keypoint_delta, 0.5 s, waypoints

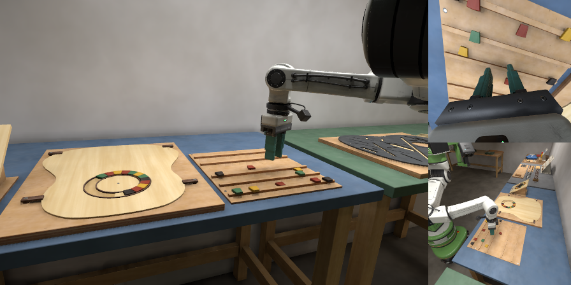R 188 241 769, 0 100 0, -67 0 -74, 34. Base. Camera 295, 1 27 96, 100 -4 0

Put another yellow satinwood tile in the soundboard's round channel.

R585514522515500482490500517 B500500500
